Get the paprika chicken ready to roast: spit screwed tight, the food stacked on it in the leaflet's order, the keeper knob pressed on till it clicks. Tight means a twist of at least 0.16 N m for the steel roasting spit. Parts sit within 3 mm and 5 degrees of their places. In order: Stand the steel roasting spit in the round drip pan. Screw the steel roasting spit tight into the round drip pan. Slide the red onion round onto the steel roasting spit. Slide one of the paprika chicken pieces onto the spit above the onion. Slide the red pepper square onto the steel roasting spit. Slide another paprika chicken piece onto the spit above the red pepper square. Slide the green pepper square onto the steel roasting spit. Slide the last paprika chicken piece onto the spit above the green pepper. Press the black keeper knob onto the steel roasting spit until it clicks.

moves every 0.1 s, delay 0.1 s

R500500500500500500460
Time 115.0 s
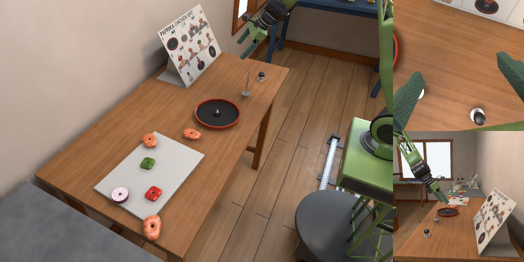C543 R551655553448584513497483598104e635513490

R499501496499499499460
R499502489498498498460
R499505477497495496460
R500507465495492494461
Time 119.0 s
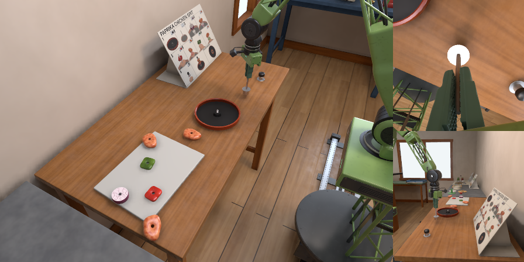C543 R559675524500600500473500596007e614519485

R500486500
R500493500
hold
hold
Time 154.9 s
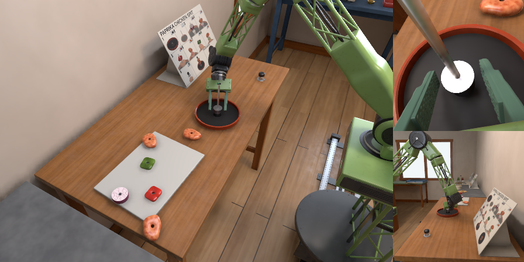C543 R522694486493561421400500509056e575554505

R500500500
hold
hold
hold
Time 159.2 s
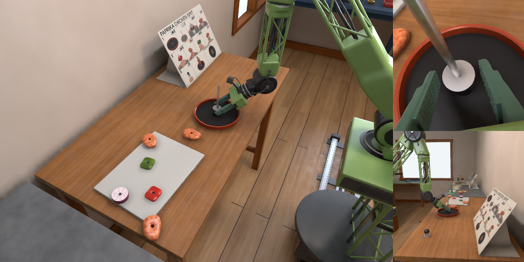C543 R519694489421561499498500600056e580540485

hold
R500498500
R501492500
R502482500
R503472500
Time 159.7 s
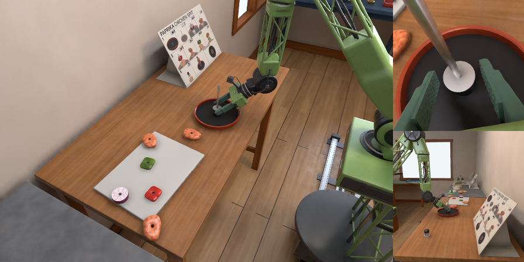C543 R519692489421561499498500600056e582538484

R504464500
R505459500
R505457500
R505457500
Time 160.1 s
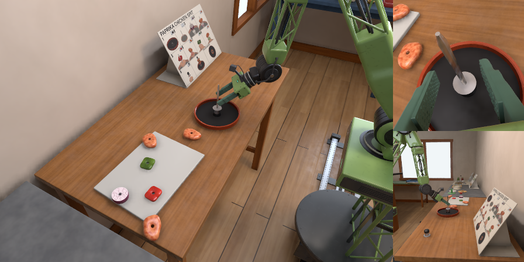C543 R521677489421561499498500600056e597526478

R504459500
R504461500
R504468500
R502479501
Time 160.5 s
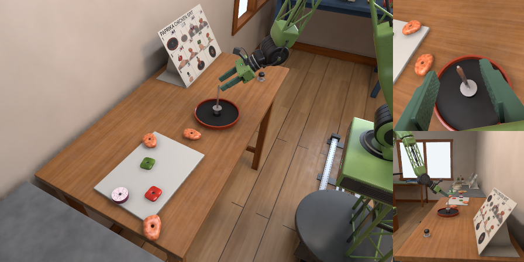C543 R523659489421561499498500600056e616514470

R500490501
R500496500
hold
hold
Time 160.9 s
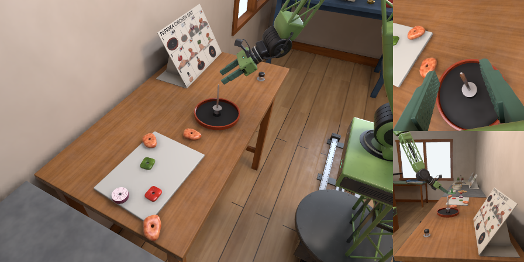C543 R523653490421561499498500600056e622511467

hold
B500501505
B500506518
B500511535
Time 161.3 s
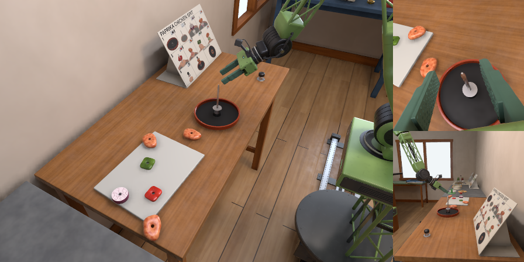C543 R523653489421561499498500600056e622511466

B500516550
B501518559
B502519560
B503517555
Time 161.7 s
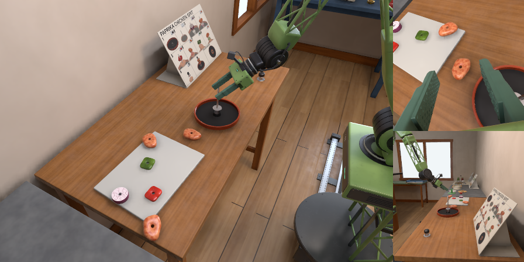C543 R514653458422561488484500599056e614511450

B503513543
B501507527
hold
hold
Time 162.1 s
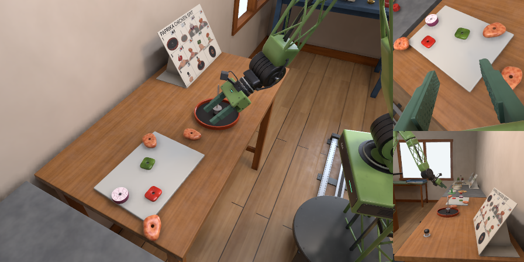C543 R508653428424561477471499596056e608511434

hold
hold
hold
R495502497500499500516
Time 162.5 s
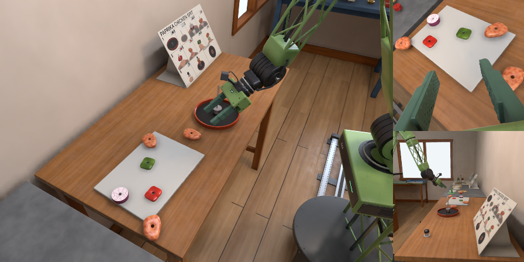C543 R508653428424561477471500596056e609511434

R488504492
R476508485500498499500
R467511478501497498500
R462514475501496498500
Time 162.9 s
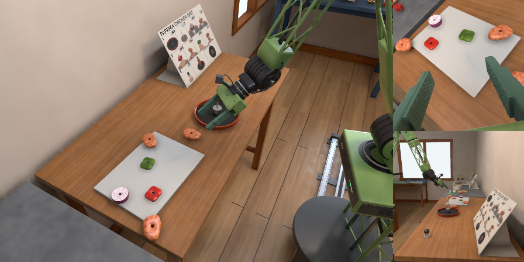C543 R502654425425562476469500595072e604513433

R461513474501496498500
R460514474500496498500
R460515474500496499500
R460516474501496499500
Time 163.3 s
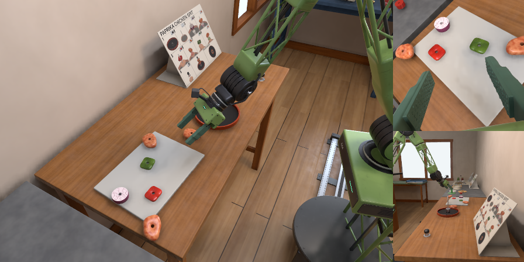C543 R485661413429565472463500593072e589521428

R461516474501496498500
R461518475501496498500
R462519476501496499500
R462520475500496499500
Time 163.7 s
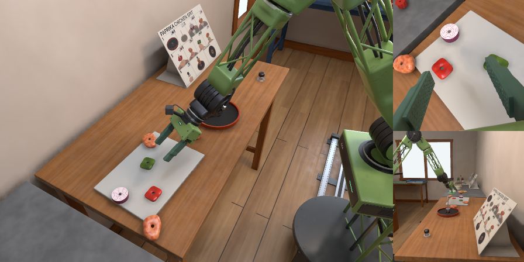C543 R467668402433567469457500590072e574530422

R462521475500496499500
R463522475501496499500
R464522476501496499500
R465522478500496499500
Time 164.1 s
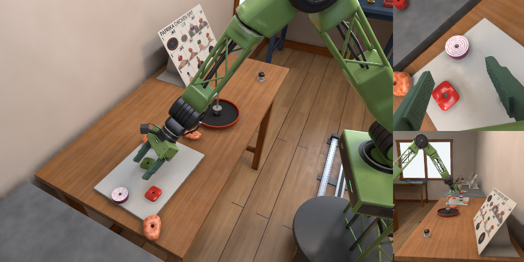C543 R450678390437569465452500588072e560542416

R468521480500497499500
R477516486501498499500
R486509491
R494503496
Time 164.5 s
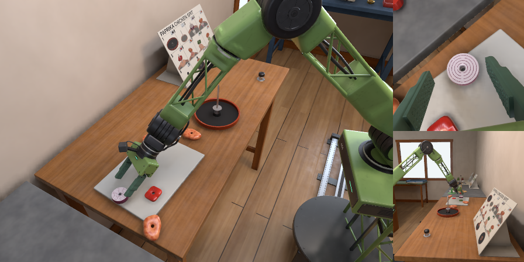C543 R436687382440571463447500585072e549554412

hold
hold
hold
R497506500
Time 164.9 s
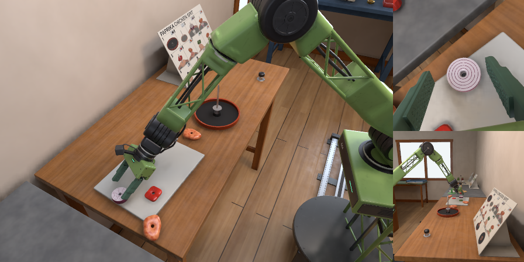C543 R435688381440571463447500585072e547555411

R495513499
R494519498
R495519498
R497514499
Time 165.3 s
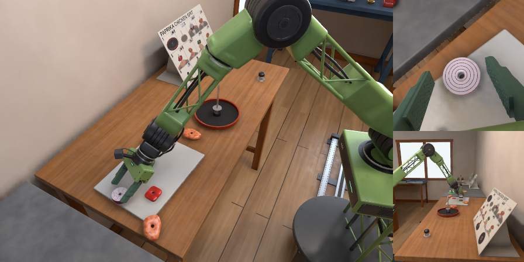C543 R433693380440571463447500585072e544559411

R499507500
hold
hold
hold
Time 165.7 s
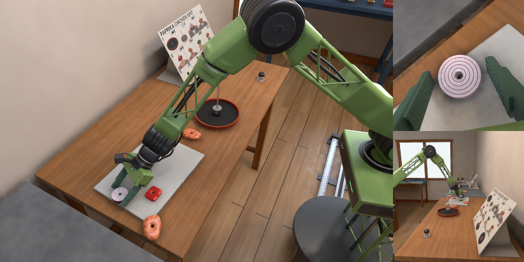C543 R432697380440571463447500585072e542561410

R500500500500499500479
hold
hold
hold
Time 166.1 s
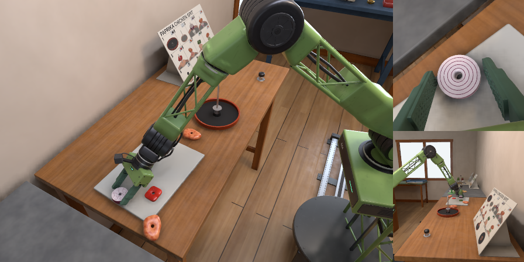C543 R432697380440571462447500585057e542562410

hold
hold
R500497500500500500495
R501492501
R502484503
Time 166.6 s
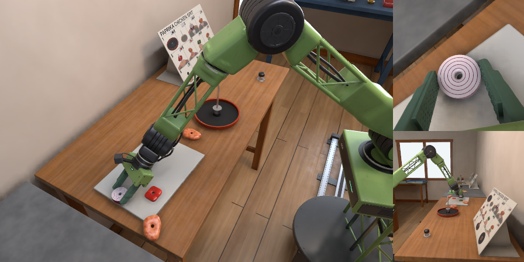C543 R432697380440571462447500585055e542561410

R503475504
R504474504
R503481503
R501489502
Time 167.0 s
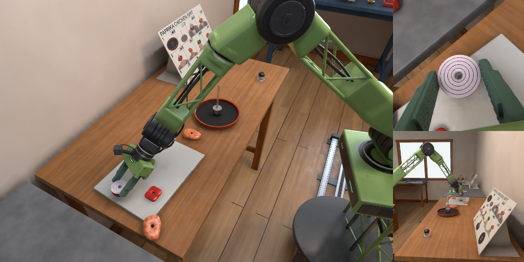C543 R434687382440571462447500585055e547555412

hold
hold
hold
hold
